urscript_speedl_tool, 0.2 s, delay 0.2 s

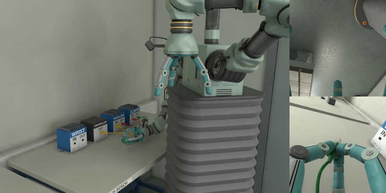R -100 547 1371, -77 7 -64, -62 19 76, 6, tips 0 -14 146, 4 3 143, -10 8 146. L 98 143 750, 0 100 0, -19 0 98, 142, tips 0 82 147, 71 -41 147, -71 -41 147. Base. Camera 627, 0 22 98, 100 -1 0

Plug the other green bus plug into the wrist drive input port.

speedl(in_tool([0.011, 0.019, 0.074, -0.23, 0.19, 0.35]), a=5) # right
rq_move(255) # right
set_thumb([0.000, 0.000, 0.000]) # right
set_index([0.000, 0.000, 0.000]) # right
set_middle([0.000, 0.000, 0.000]) # right
speedl(in_tool([0.000, 0.000, 0.000, 0.00, 0.00, 0.00]), a=5) # left
rq_move(0) # left
set_thumb([0.000, 0.000, 0.000]) # left
set_index([0.000, 0.000, 0.000]) # left
set_middle([0.000, 0.000, 0.000]) # left
set_base([0.000, 0.000, 0.00])
